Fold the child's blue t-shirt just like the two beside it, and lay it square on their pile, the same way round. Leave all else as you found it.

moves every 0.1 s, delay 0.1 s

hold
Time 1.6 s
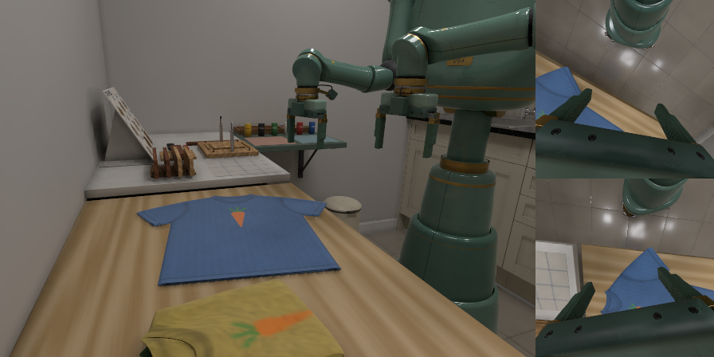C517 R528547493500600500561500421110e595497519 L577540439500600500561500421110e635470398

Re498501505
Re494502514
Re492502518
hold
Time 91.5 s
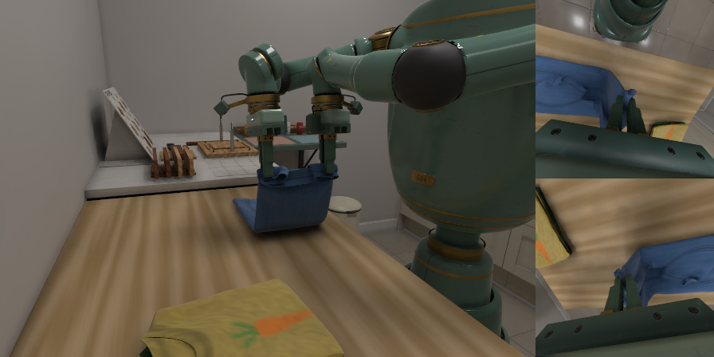C517 R500549419507598482470519593006e506501500 L533549429503598481530481407008e554498370

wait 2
L500499500
hold
R500500500
L501500500499500500500
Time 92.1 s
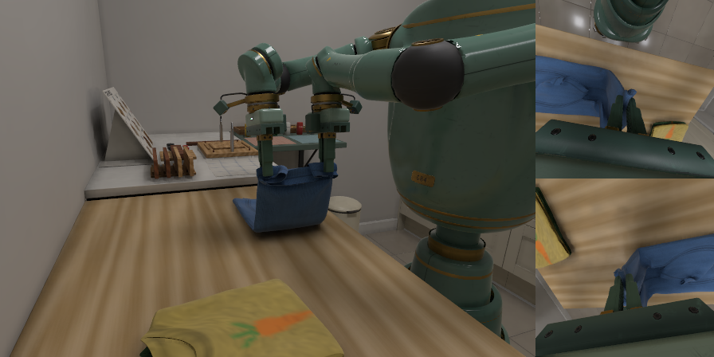C517 R500549419507598482470519593006e506501500 L533549429503598481530481407008e554498370

hold
hold
R501499499 L501500499 B500499500
R501499497 L501500497 B500498500
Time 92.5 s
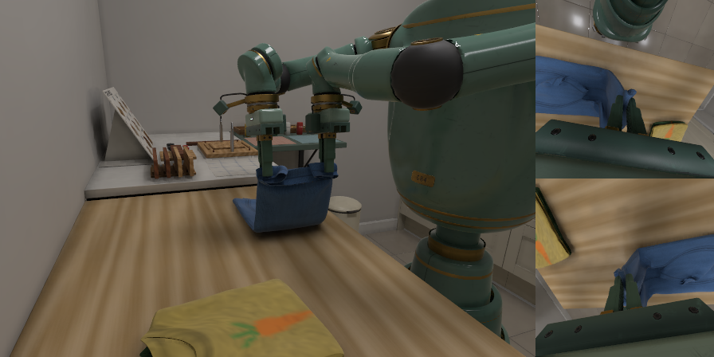C517 R500549419507598482470519593006e506501500 L533549429503598480530480407008e554498371

R501500497 L501499496 B500497500
R502500496 L501499496 B499496500
R502500495 L502500495 B499495500
R503499494 L503500494 B500494499
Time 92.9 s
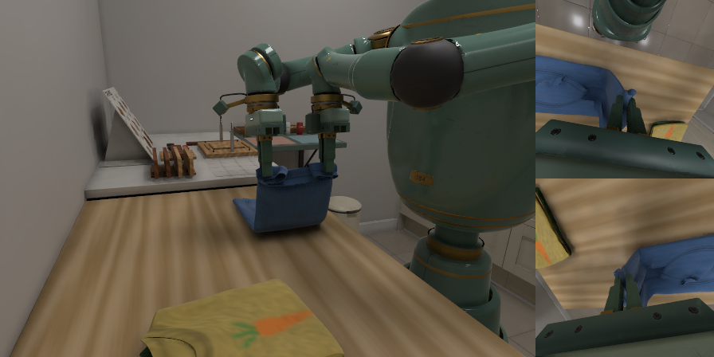C517 R500549419507598483470519593006e506501500 L533549428503598481530481407008e554498370

R503499493 L503499493 B500492499
R502500492 L502500492 B499491500
R503500491499500500500 L503500492 B499491500
R504499490 L504499490 B499490499
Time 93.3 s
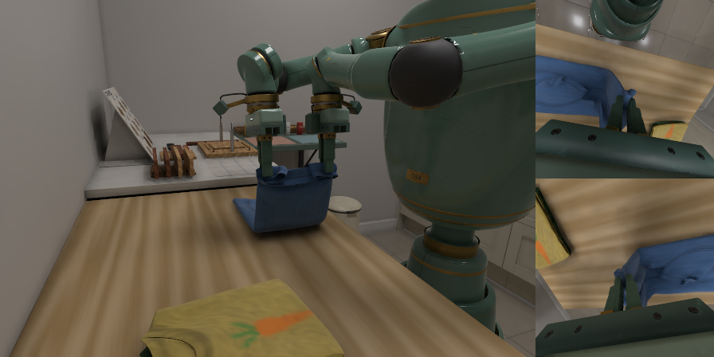C517 R500549419507598482470519593006e504501500 L533549428503598481530481407008e553498370

R504499489 L504499489e503502489 B499489499
R503499489 L504500489 B499488500
R504499487 L504500488 B499488500
R505500486 L505500487 B499487499
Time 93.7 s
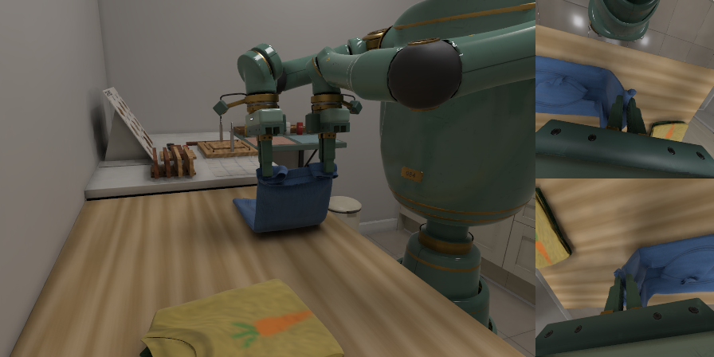C517 R500549419508598482470520593006e503501501 L533549428503598481530481407008e553498370

R505500486500499500500 L505499486500499500500 B499486499
R504499487 L504499486 B498486499
R505499485 L505500486 B498485499
R506499484 L506500485e505503485 B499484499
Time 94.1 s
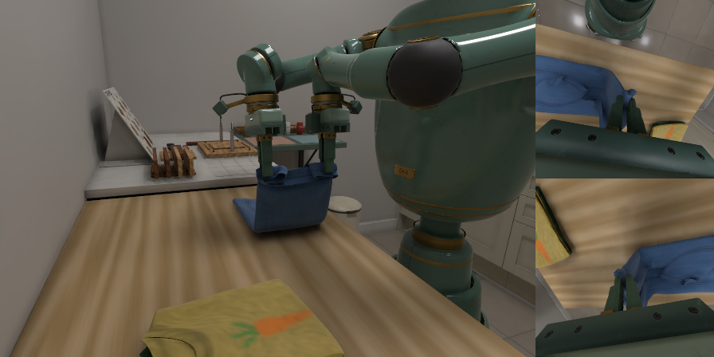C517 R500549419508598482469519593006e501501501 L533549428503598481530481407008e552498369

R505500484 L505500484 B499484499
R505500484 L505500484 B498484499
R506499484 L506499483 B498483499
R506499484 L506499483 B499483499
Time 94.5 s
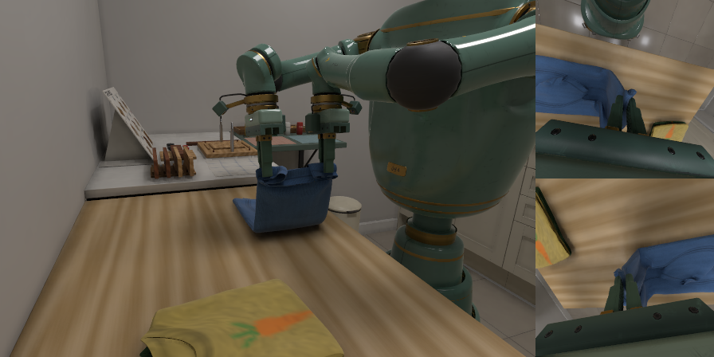C517 R500549419508598482470519593006e500501501 L533549428503598481530481407008e552498370

R505499483 L505500484 B499483499
R505500482 L505500483e508502485 B498483499
R506499482 L506499483e509503485 B498482499
R507499483 L507499483499499500500 B498482499
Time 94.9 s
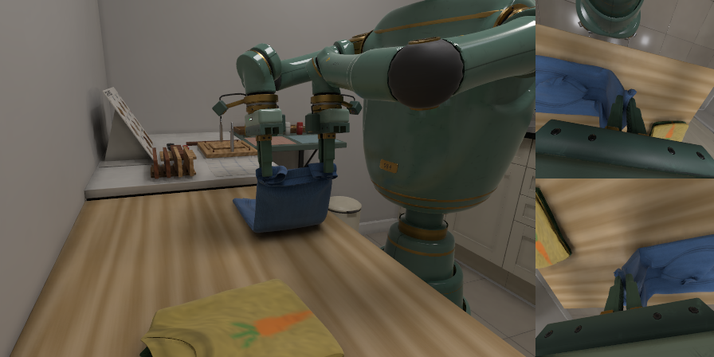C517 R500549419508598482470519593006e499501501 L533549428503598481530481406008e554499370

R506499483 L506500483 B499482499
R505500483500499500500 L505500483 B499483499
R505500483 L505500483 B498483500
R506500483 L506499483 B498483500
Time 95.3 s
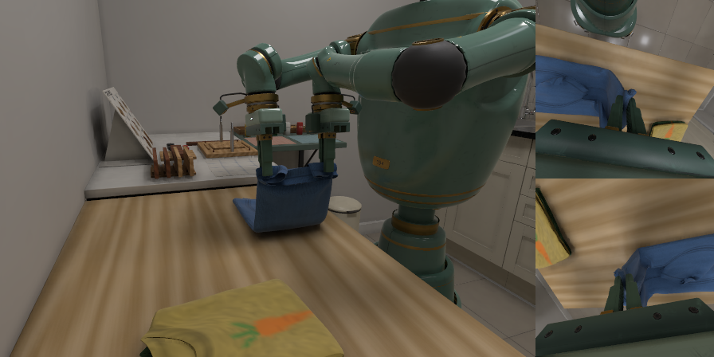C517 R500549419508598483470519593006e499500501 L533549428503598480530481407008e555498371

R506499484 L506499485 B499484499
R505499484 L505500485e511504487 B499484499
R505499484 L505500484 B498484499
R505499486 L506500485 B498485499
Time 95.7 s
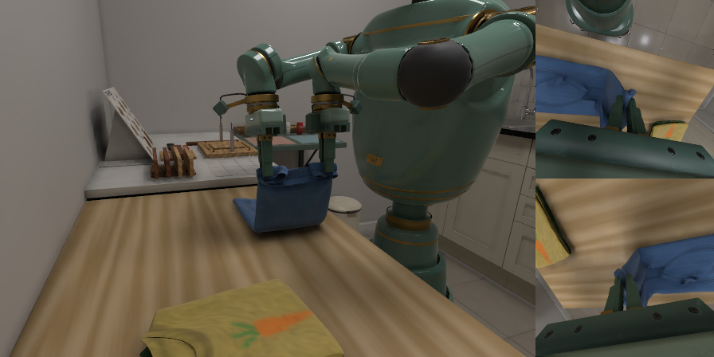C517 R500549419508598483470519593006e500500501 L533549428503598481530481407008e558499372

R505499486499500501500 L505499486500499500500 B499485499
R505499486 L504500487 B499486499
R504500487 L504500488 B499487499
R504499487 L505499487 B499487499
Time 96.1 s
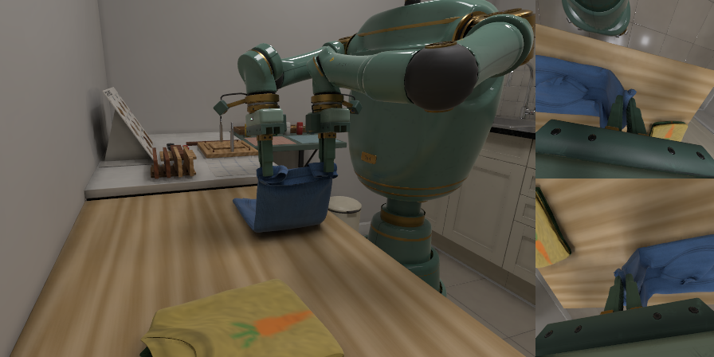C517 R500549419508598482470519593006e501500501 L533549429503598481531481407008e560499373

R505499488 L505499488 B499488500
R504499489 L504500490 B499489500
R503500490500499500500 L503500490 B499489499
R503499491 L503500491e508503493 B499490499
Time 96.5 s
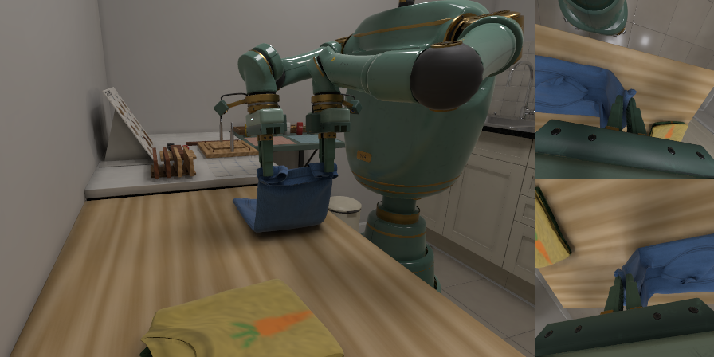C517 R500549419508598482470519593006e502499501 L533549429503598481531481407008e562499374

R503499492 L503499492e508504494 B499492500
R503499492 L503499493 B499493500
R502500493 L503500493 B499493500
R502500495 L502500495 B500494499
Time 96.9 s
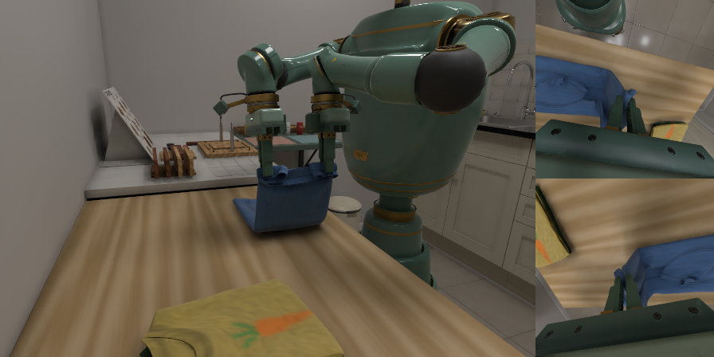C517 R500549419508598482469519593006e503498501 L533549429503598481530481407008e564500375

R502499497 L501499496 B500495499
R501499497 L501500496 B500497500
R501499497 B500498500
L502499499
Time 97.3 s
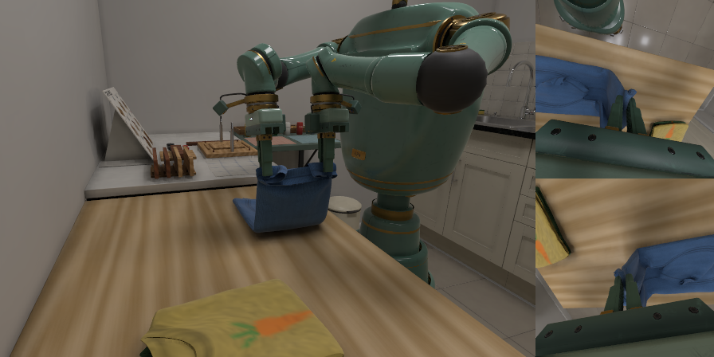C517 R500549419508598482469519593006e504498501 L533549429503598481530481407008e565500376

L501499500
hold
hold
R499497506499500500500 L499497506499500500500
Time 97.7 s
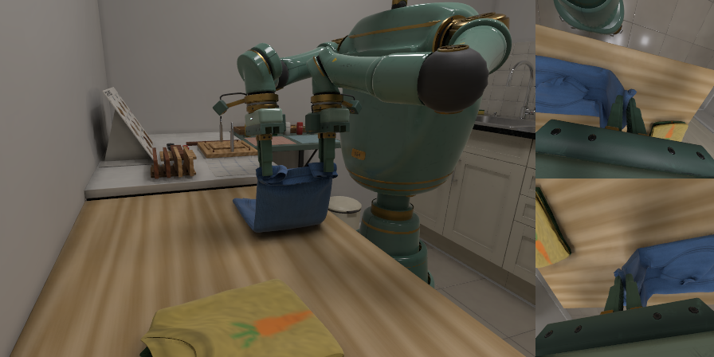C517 R500549419508598482469519593006e504498501 L533549429503598481530481407008e565500376

R497495512498500500500 L497495512498500499500
R495495517497500499500 L495494516497500499500
R495495518497500499500 L495494518497500499500
R495495519497500499500 L495495519497500499500
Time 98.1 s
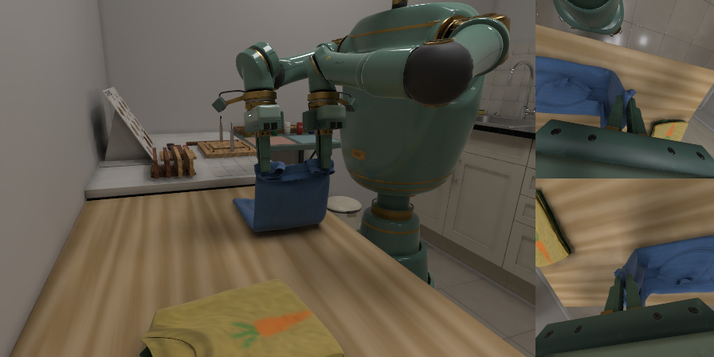C517 R498548423508598480469522593006e500499507 L532548433503598478530478407008e560497379

R495496521497500499500 L494496521497500499500
R494498524497500498500 L494498523497500499500e479495523
R493500526497500498500 L493500525496500499500
R492503527496500499500 L492502527496500499500e477489531
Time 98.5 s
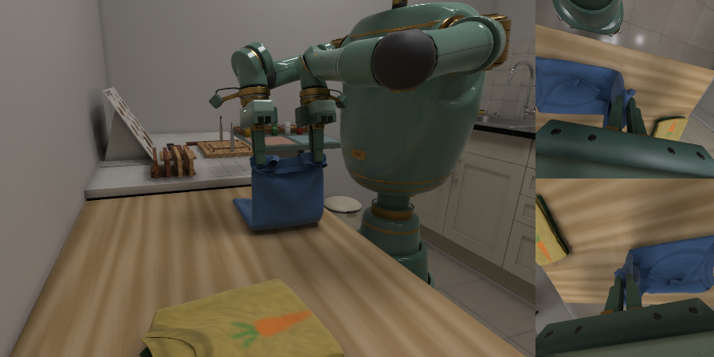C517 R495546433510596474470527591006e493502521 L528546443505596473530473408008e548492391

R491505528496500499500 L492504529496500499500e477488534
R491508529496500498500 L492507531496500499500
R491511530496500498500 L493511531496500499500
R492513529496499499500 L492513529496500499500
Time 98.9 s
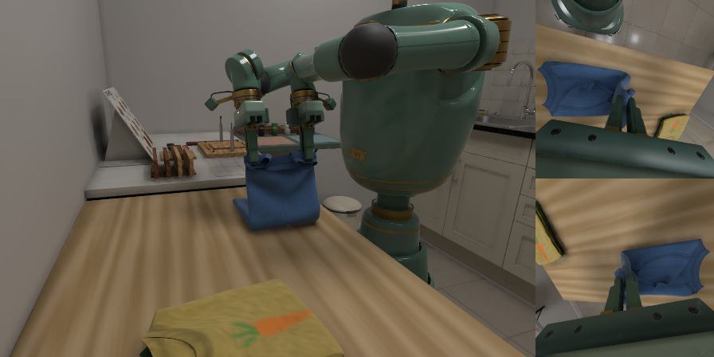C517 R491549445512594469471534590006e491507536 L524549455507594467529466410008e538489406

R492515527497499499500 L493514528497500499500e490511533
R492518525497500499500 L492517526498500500500e494516530
R493520524497500499500 L492521524498500500500e496518530
R493521522497500499500 L493522522498501500500e498519529
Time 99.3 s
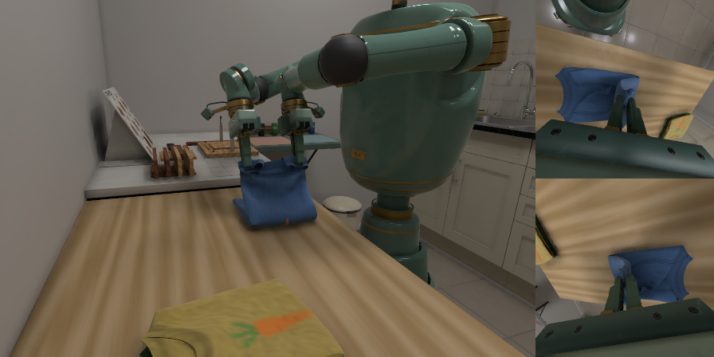C517 R488555456513593464471538588006e491512546 L521555466509592463529462412008e535493417

R494521519498500499500 L495522520498501500500e500519526
R495520515 L497520516e501517521
R496517513499500500500 L497517513499500500500e502515517
R497515511 L497515511
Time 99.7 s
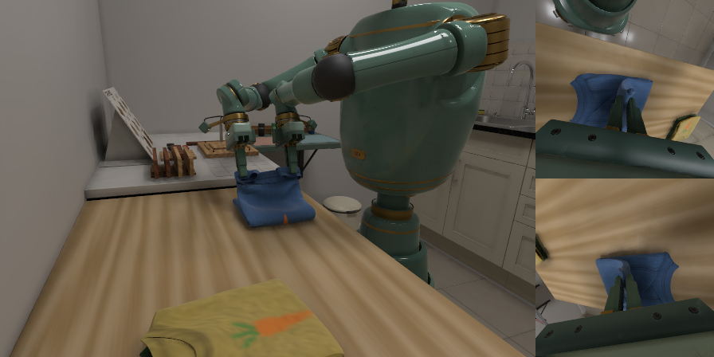C517 R485564464514591462471541587006e494517555 L518564474509591460528459413008e534500428

R498514510499500500500 L498514510499500500500
R499513508 L499513508
R499511507 L499511506
R499509506 L500510505
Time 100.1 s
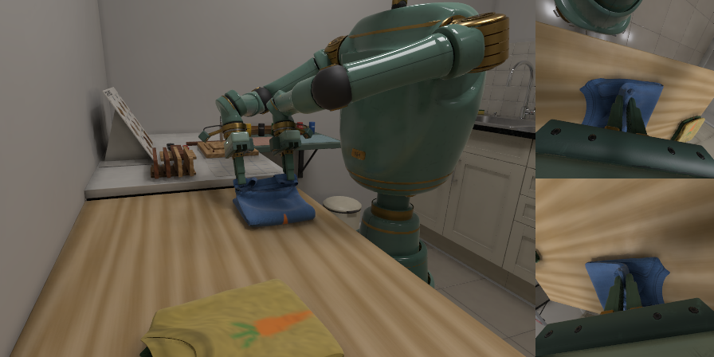C517 R483570468515591460471542586006e496520559 L517570478510590458528457414008e535505434

R499507504 L500508504
R500504502
L500501500
hold
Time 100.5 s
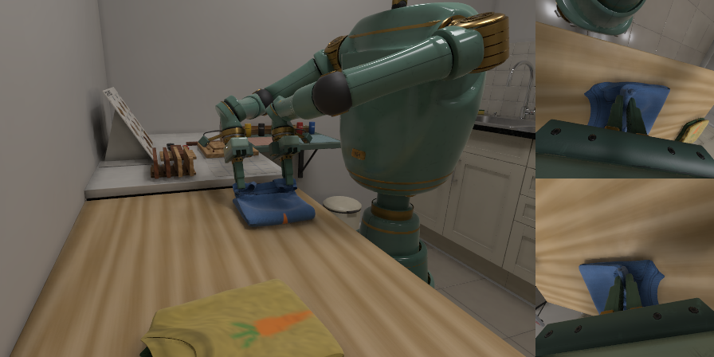C517 R483574470515591460471542586006e497522560 L516574480510591459528458414008e536508436

hold
hold
R500506501 L500506501
R500512501 L500513502
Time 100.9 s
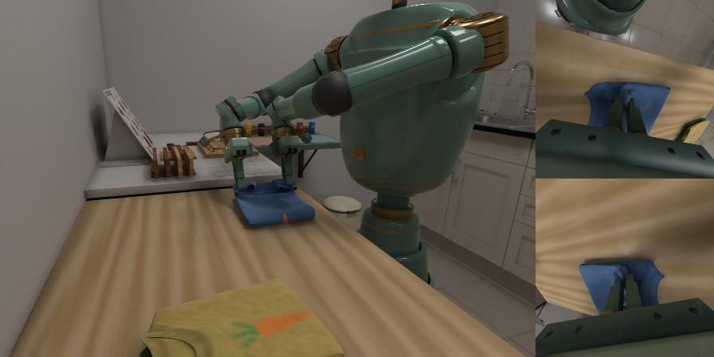C517 R483575470515591461471542586006e498522560 L516575480510591459528458414008e536509437

R500514502 L500514503
R500511502499501500500 L500511502
R500507501 L501506502
R500502501500500500500
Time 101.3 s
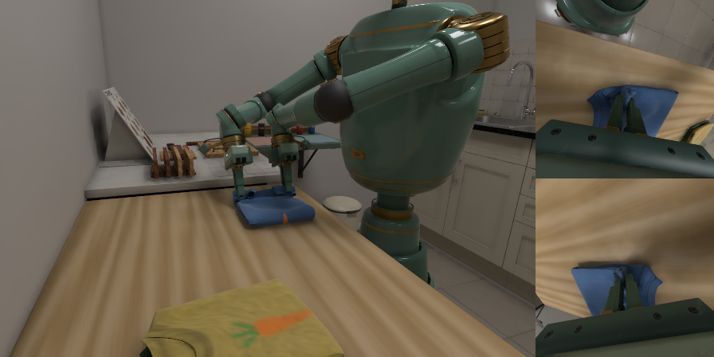C517 R483580471515590460472543586006e499524561 L516580481510591459528458414008e538512439

hold
hold
R500500500500500500512 L500500500500500500510
hold
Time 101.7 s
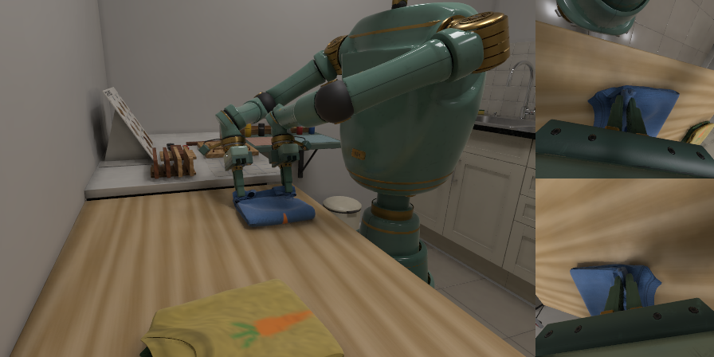C517 R483580471515591460472542586018e499524561 L516580481510591459528458414018e538512439

hold
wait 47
R501499500500500500514 L501499500500500500514
R501498500
R500498500 L500498500
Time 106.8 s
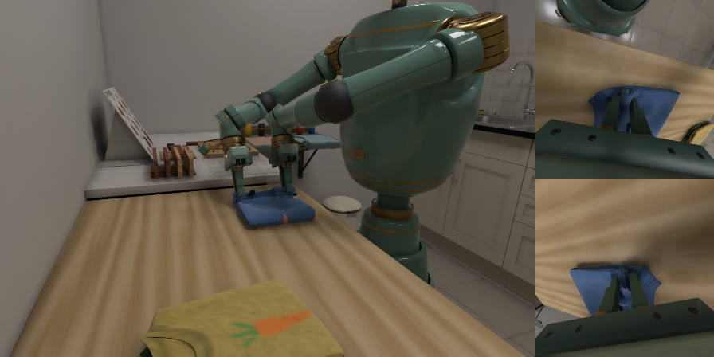C517 R483580471515591460472542586032e499524561 L516580481510591459528458414032e538512439

R500498500
R500498500 L500498500
R499494503 L499494503e500500503
R498489507 L498489507
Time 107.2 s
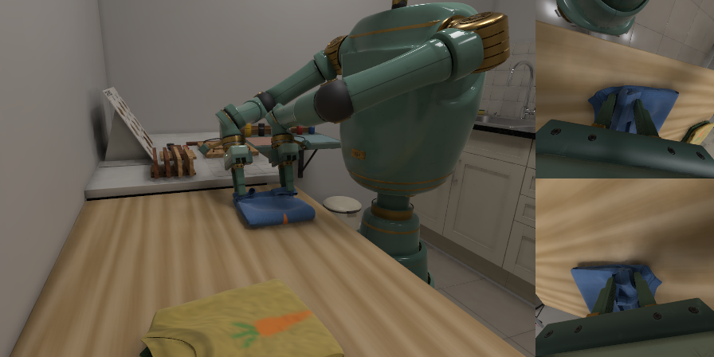C517 R483579471515591460472542586032e499524561 L516579481510591459528458414032e537512439

R498485510503500501500 L498485510504500501500
R498484510508500502500 L498483510507500502500
R498483508511500503500 L499483508511500503500
R499482505513500504508 L499482505513500504508
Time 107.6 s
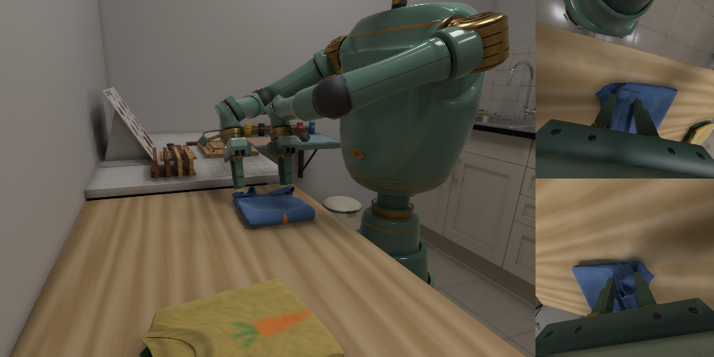C517 R481573475513593467471536589032e496518562 L515572485508593465529464411032e536509436

R500479503514500504500 L500479501513500504500
R500477500513500504500 L501478499512500504500
R501484499508499502500 L501485499508500502500
hold
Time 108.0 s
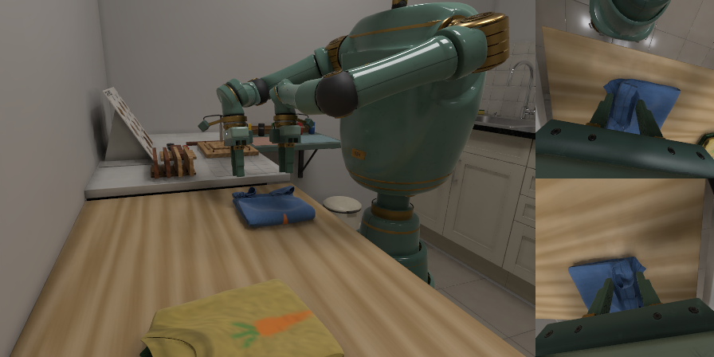C517 R481564476506598484470517594040e491510555 L515564486501599483530484406040e537507426

R500500501501500500500
hold
hold
hold
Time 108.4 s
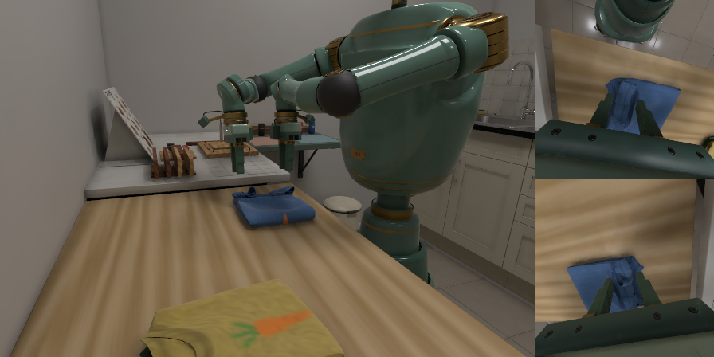C517 R481564476506599485469516594040e491510555 L515563486502599484530484406040e537507426

R501499500
R501500498500500500490 L501500498500500500490e502505498
R505504489503500501500 L503504489503500501500
R508509479506500502489 L505509480506500502480
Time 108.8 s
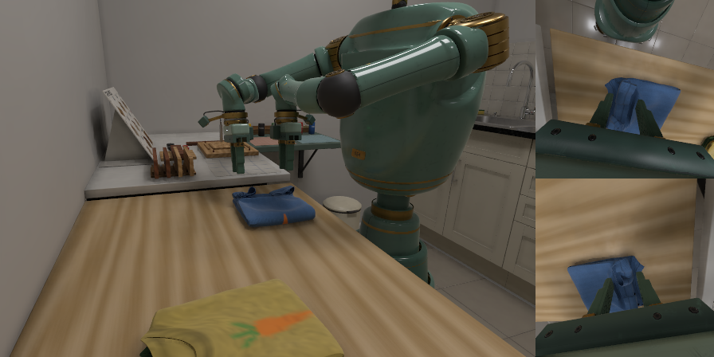C517 R481564475506599486469515594030e491510552 L515564485501599485530485406030e538510423

R510512473507500502500 L505514474507500502500
R510516474507500502490 L505517474507500502490
R507518481506500502500 L505519481506500502500
R505520487505500502491 L504520488505500502490
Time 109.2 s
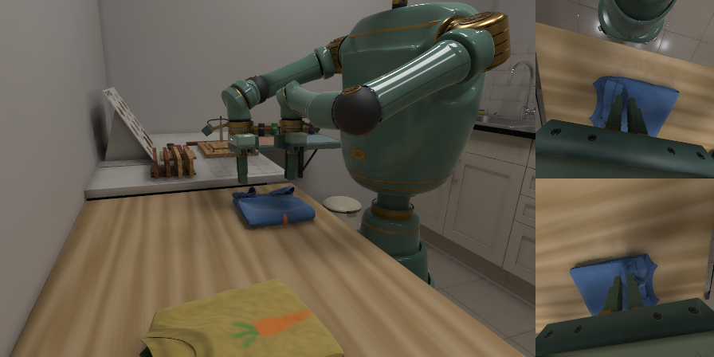C517 R485569466504600495469506595009e492511540 L517569476499600493531494405010e544516412

R503520493 L503520493503500501500
R502518496501500501500 L502519495e513517497
R501515498 L501516498e510514500
R501512500 L500512501
